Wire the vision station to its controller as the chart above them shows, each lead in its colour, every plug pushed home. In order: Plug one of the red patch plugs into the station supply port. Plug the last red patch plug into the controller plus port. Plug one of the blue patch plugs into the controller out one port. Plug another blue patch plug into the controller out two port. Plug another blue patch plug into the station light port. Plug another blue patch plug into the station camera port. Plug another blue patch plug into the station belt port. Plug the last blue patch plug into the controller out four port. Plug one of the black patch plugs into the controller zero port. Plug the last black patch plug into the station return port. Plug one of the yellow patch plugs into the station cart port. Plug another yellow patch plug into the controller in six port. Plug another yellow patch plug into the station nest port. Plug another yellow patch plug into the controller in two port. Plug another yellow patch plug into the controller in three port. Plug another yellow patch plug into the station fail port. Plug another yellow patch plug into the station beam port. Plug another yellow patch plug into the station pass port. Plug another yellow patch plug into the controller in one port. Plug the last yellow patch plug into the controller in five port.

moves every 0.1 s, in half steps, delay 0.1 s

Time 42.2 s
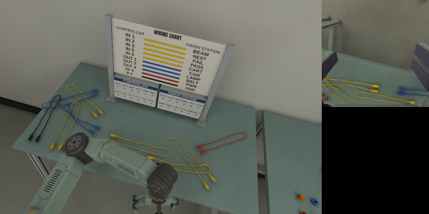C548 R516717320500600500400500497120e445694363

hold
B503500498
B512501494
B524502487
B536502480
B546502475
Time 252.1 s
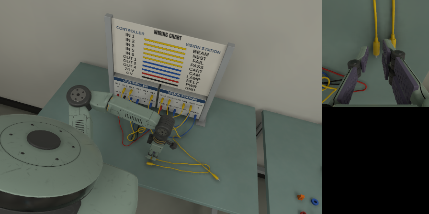C548 R516749392488599503476500403024e436681413

R504522498
R502520498
R500516500
hold
hold
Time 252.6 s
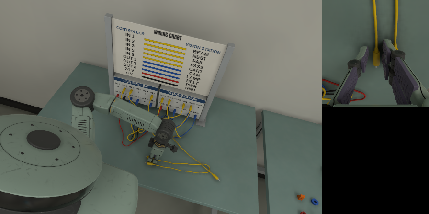C548 R518754392488599503476500403024e438684414

R500500500500500500476
hold
hold
hold
hold
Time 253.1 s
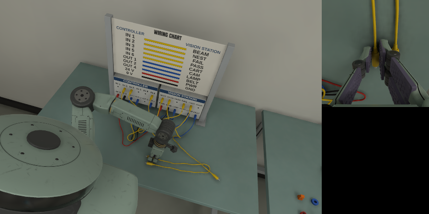C548 R518755392488599503476500403013e438684414

hold
R500496500
R500472500
R498446500
R498432500
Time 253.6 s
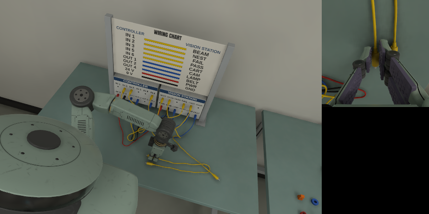C548 R518751392488599503476500403012e438683414

R500432500
R500458500
R500484500
hold
hold
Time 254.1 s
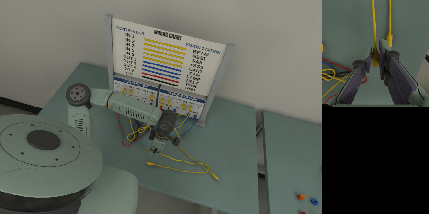C548 R517739392488599502476500403012e437677412

R509480516500518500500
R519456537500540500500
R530440559500562500500
R540438575500578500500
R545452588500586500500
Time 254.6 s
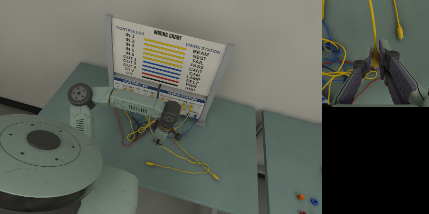C548 R522730401490599506446499416012e439677412

R547474592502588500500
R549484594502590500500e528504505
R549484594502588498500e528492501
R549482600502586498500
R545488604502580498500
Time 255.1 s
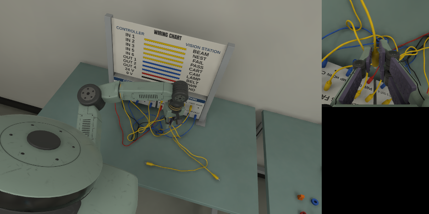C548 R534723425497599510402499480012e447679414

R539508599502568498500
R529524585504550498500
R518522565504528498500
R513512544
R507504528
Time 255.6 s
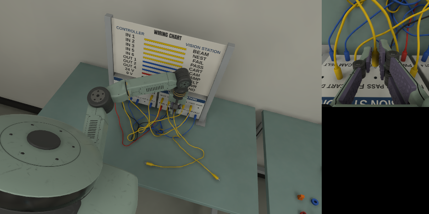C548 R542725447503599511403500525012e455685416

R503504518
R502504512
R502502508
R502500506
hold
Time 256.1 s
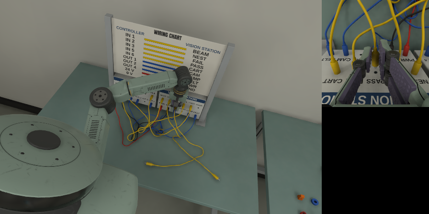C548 R543726451503599512403500525012e457685416

R500500500
hold
hold
R500498506
R502496512
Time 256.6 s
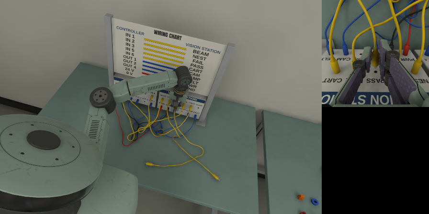C548 R543726451503599512403500525012e458685416

R503498518
R505500518
R504500512
R502500506
hold
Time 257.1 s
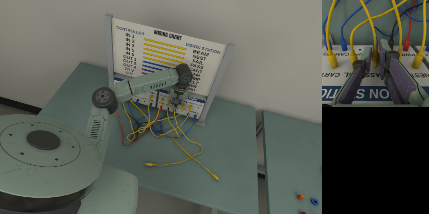C548 R544725454503599511403500525012e460685416

hold
R502502510
R504502514
R505502516
R505502516
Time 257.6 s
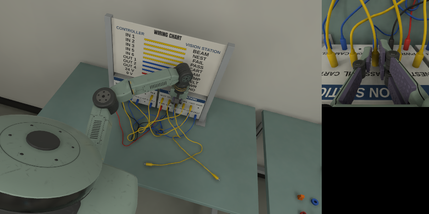C548 R544725455502599511403500525012e461685416

hold
R502502508502500498514
R502502504
R502502500
R500500496502502500497
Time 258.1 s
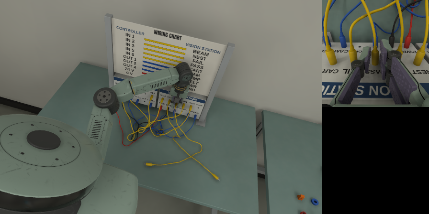C548 R545726456503599511403500525019e461685416

hold
R500500498500500500500
hold
hold
hold
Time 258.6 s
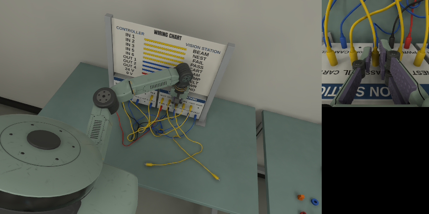C548 R545726456503599512403500525013e461685416

hold
R500500500500500500511
hold
hold
hold
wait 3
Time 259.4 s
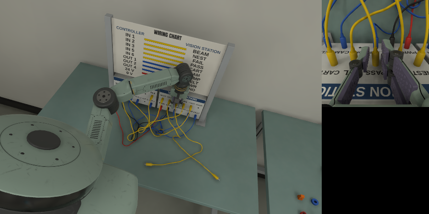C548 R545726456503599512403500525024e461685416

hold
R500488496500498500500
R500466488500494500500
R509456468500472500500
R528466445500438500500
R542484427500414500500
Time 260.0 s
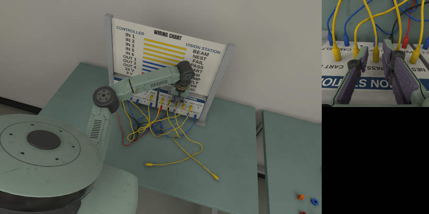C548 R545720453502599512401500517025e462682415

R544498427500408502500
R542504427500404500500
R540512431500404500500
R538518435498404500500
R536522437498404500500
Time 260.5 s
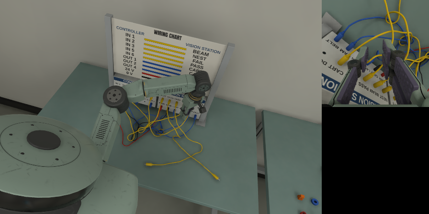C548 R556719434492599510420500439024e474677412

R534520437500404500500
R532518437500404500500
R534518437500404500500
R532522441500404500500
R534524439500404500500
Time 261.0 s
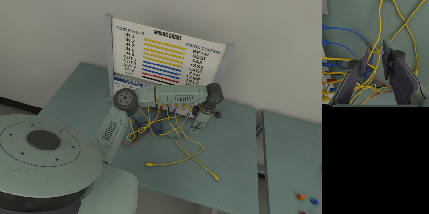C548 R565725417488599500495500400024e484677409

R536526441500404498500
R538526441500404498500
R538524443500404500500
R538522441498404500500
R538522437498402500500
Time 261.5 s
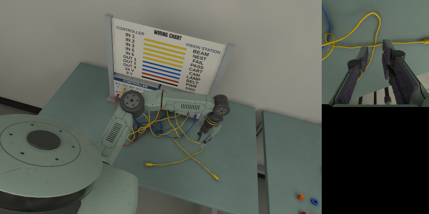C548 R575731402492599491573500432024e490677407

R538522437500404500500
R542526437500404500500e516514497
R544528435500406498500e522518497
R542528435500408498500e522504491
R538524441500416500500
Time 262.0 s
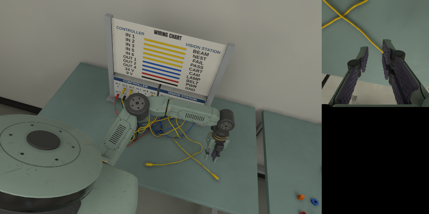C548 R585738385501599488599500512024e495678405

R534522445500426500500
R528518455500442500500
R519514463500456498500
R513510474498470498500
hold
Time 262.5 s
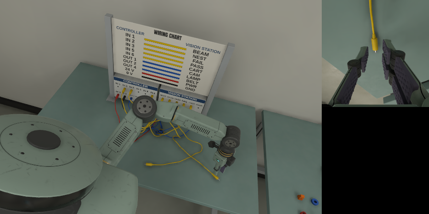C548 R593743372508599492575500567024e501675400

hold
R500500500500500500500
hold
hold
R494516506
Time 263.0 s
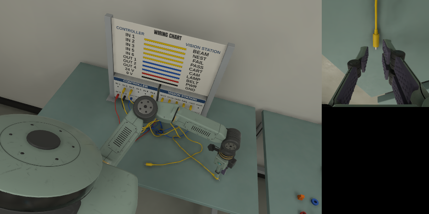C548 R594744370509599491570500571025e502675399

R488534510502500502500
R486546514
R490544512
R494534506
R498524504
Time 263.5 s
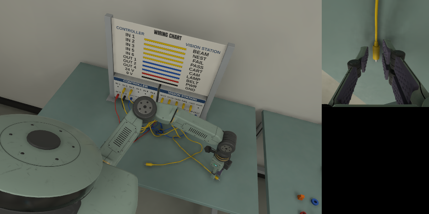C548 R592752372508599492570500571024e501678401

R500512502
hold
R500506500500500500476
hold
hold
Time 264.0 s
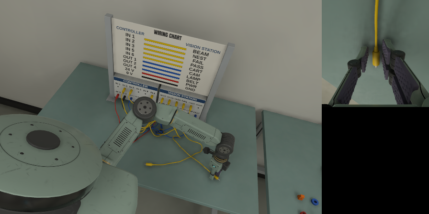C548 R591755373508599493570499571024e501679402

hold
R498504498
hold
R498498498
R498472500
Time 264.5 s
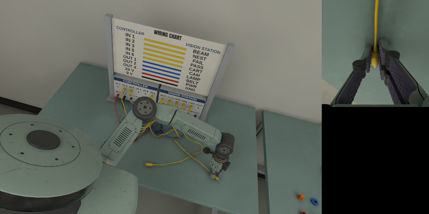C548 R591755373509599493570499571012e501679402

R500442502
R502428504
R500438502
R500464502
R500486500
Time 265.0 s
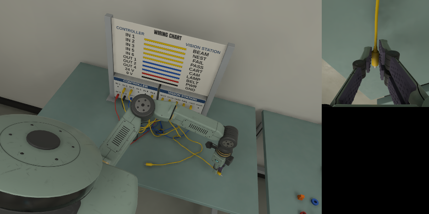C548 R591742373508599492570499571012e499673400

hold
hold
R471498517500520500500e475512519
R439492534500542500500e445530542
R408484555498564500500e416534553
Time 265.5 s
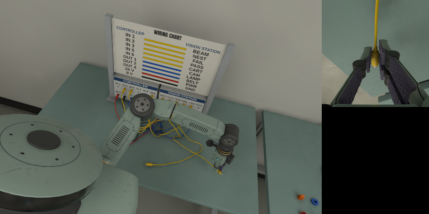C548 R589740374508599492574500567012e497673401

R394480565498580500500
R384482568500590502500
R382486568500594502500
R382486568500596502500
R384482570500596502500
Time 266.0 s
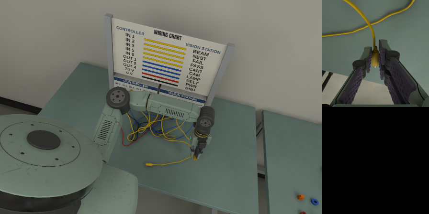C548 R562736391502599489600499502012e472679413

R390480570500598502500e414506507
R396482567500598504500
R398486565500598504500
R400488563500596502500e420504493
R402488561500594502500e417484483
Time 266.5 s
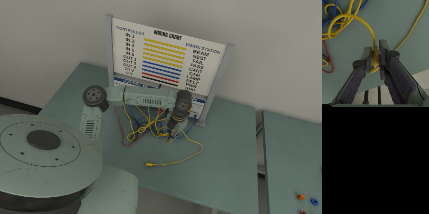C548 R534731409492599492565499424012e449683416

R400486561502596502500e413482477
R402484561500596500500e413476469
R398484565500598502500e411486467
R394486567500596502500e409496463
R392488564500596502500e409498457
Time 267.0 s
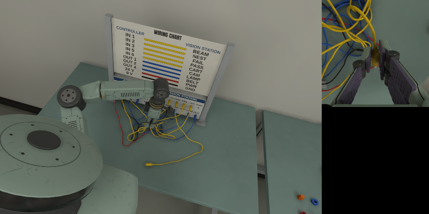C548 R508728425489599501484500401012e426679409

R394488565500596500500e413510457
R398484565502598500500e419506453
R398484567502596500500e428504452
R394484569502594502500
R389488574500592502500e445522462
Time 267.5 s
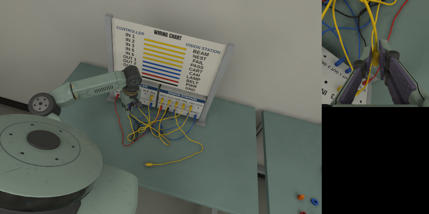C548 R480724443494599510414500448012e404681398

R399496581500588502500e463508469
R433508588502578500500e490514496
R473520589502564500500e519520525
R499524576502538502500e533516535
R510516554502516502500e531510529
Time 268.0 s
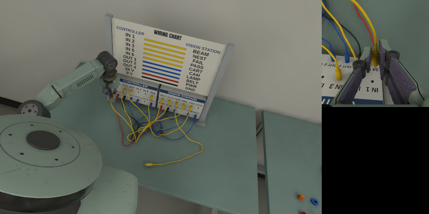C548 R459724464503599511402501519012e397686394

R513506532
R509502520
R506502514
R504502510
hold
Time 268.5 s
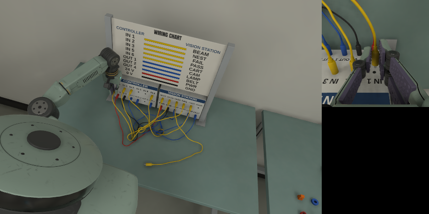C548 R461726473503599511403500526012e403687399

hold
hold
hold
R502496504
R504494510
R506494514
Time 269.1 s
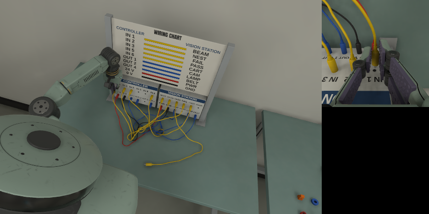C548 R461726475503599511403500526012e403687400

R506498514
R506500514
R505500518
R505498518
R505498516
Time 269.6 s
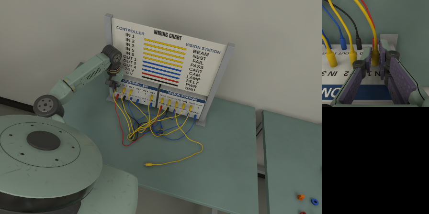C548 R462726477502599510403499526012e407687402

hold
R504498506504500498514
R502498504
R500500498
R498500494502500500493
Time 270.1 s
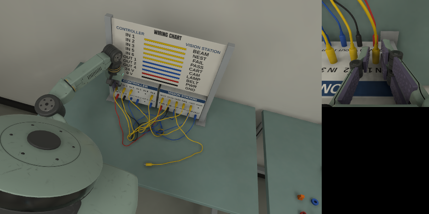C548 R463726479503599511403500526023e408687403

hold
hold
hold
hold
hold
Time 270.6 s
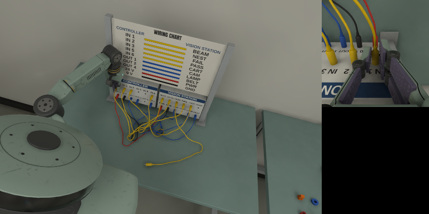C548 R463726478503599512403499526013e407687402

hold
R500500500500500500511
hold
hold
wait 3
R502488496
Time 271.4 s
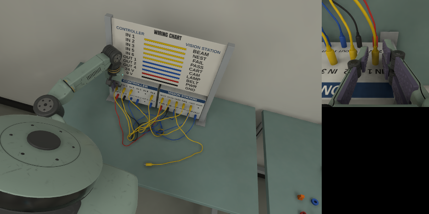C548 R463726478503599512403499526024e407687402

R502470490500498500500
R513462464500486500500
R532470427500468500500
R549486398500452500500
R558500382498440500500
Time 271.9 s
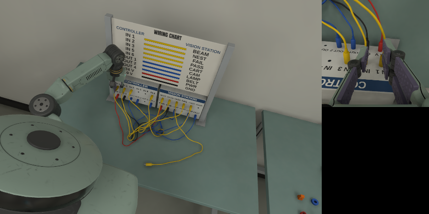C548 R467719468501599513401499510024e405682399

R560516380498436500500
R560528382498432498500
R560536384498428498500
R556538388498426498500
R558536392498428500500e526476509
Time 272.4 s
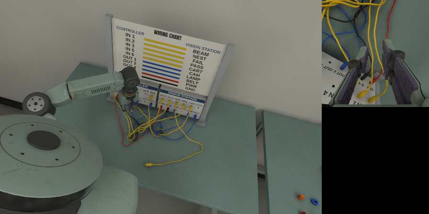C548 R483725437494599511413500451024e403675395

R562538392496428500500e537496527
R570538388498426498500e549506538
R566536394498430498500e555516542
R564536390498432500500e563502538
R560536392498436500500e567512540
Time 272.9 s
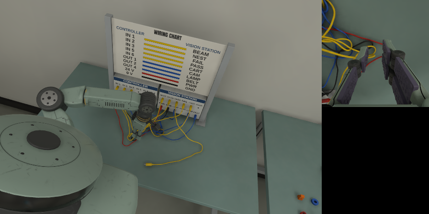C548 R499734408489599505460500408024e414673401

R553534402498446498500e563514534
R543532419498456498500e555514528
R534526433498466498500e549520526
R526516449498476498500e537524521
R517510467498484500500e526516515
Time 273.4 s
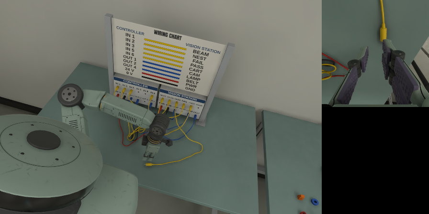C548 R510742386488599500501500400024e430676409

R506504486
hold
hold
hold
R508516500500502498500
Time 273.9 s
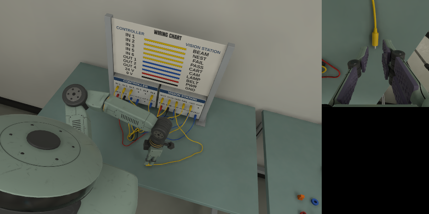C548 R512743383488599499505499400024e433678411

R516532499
R520544499500504500500
R520544501
R514536502
R508524502
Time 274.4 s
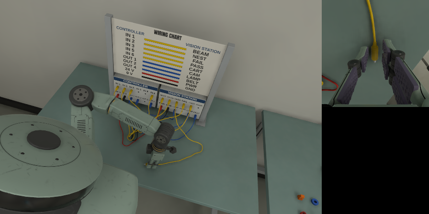C548 R516752383488599499503499400024e438681413

R502512500
hold
hold
R500500502500502500476
hold
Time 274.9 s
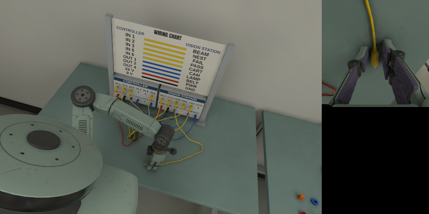C548 R516754383488599499503499400024e439683414

R500500500
hold
hold
hold
R500494500
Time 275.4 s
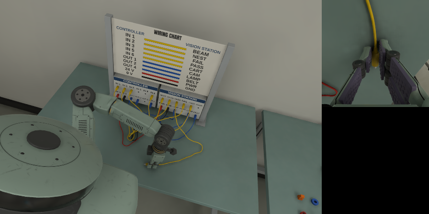C548 R516754383488599499502499400012e439683414

R500472500
R498446502
R498430500
R498430500
R500454498
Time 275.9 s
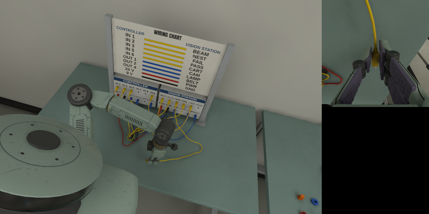C548 R516743383488599499502500400012e437678412

hold
hold
hold
hold
R487490534500520500500
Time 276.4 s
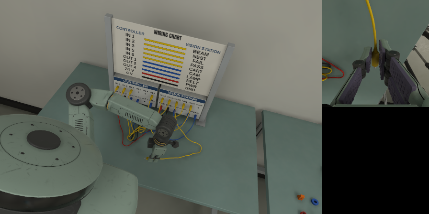C548 R516739383488599499502499400012e437676411

R474480571500544500500
R464472607500566500500
R462468625502584500500
R462466629502596500500
R462468621502598500500
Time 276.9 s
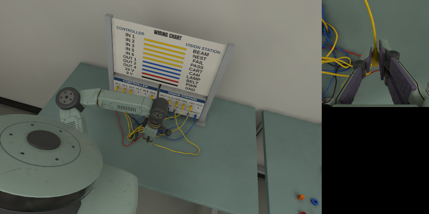C548 R508733406490599505451499413012e426682411

R460464619502600500500
R460462619504600502500
R460464619504598500500e471492483
R462470619502592500500e478484485
R478488615502582500500e494480492
